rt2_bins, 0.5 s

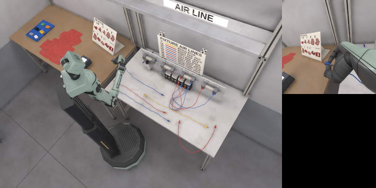R 356 538 198, -46 65 -61, 82 58 -1, 1, tips 23 40 128, 25 67 131, 8 54 76, -14 52 68. Base. Camera 254 -1001 1925, 9 51 -86, 90 -41 -15

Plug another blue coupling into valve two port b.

0 123 135 133 130 129 128 255 128 128 128 128 128 128 128 128 128 128 128 128 128 128 128
